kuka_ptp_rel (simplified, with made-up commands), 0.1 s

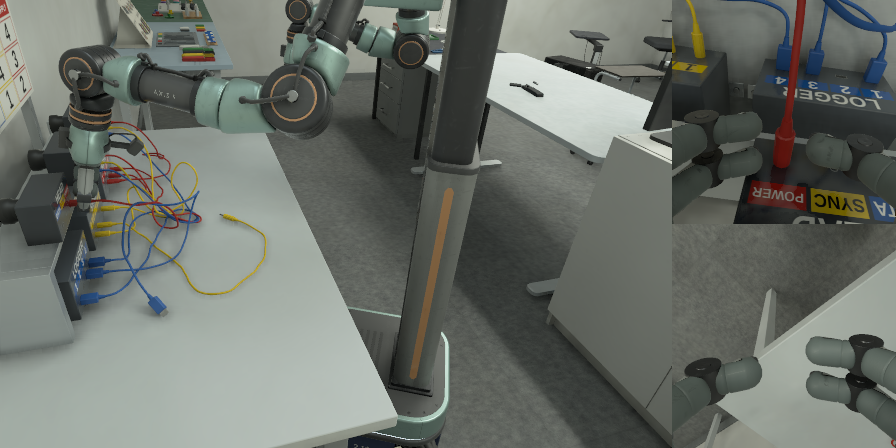R joints -14 12 124 12 -105 -75, 350 -271 168, 8 1 -100, 14 99 2, 24, tips 0 -21 129, 12 20 130, -12 20 131. L joints 10 29 89 23 -84 -57, 524 432 160, 26 10 -96, -54 84 -6, 24, tips 0 21 129, 12 -20 131, -12 -20 131. Torso joints 887. Base. Camera -32 1042 580, 15 -83 -53, -98 -20 5

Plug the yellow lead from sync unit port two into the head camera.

R: GRIP(24.1)
L: PTP_REL {A1 -1.78, A2 0.97, A3 3.68, A4 1.11, A5 -1.63, A6 1.35}
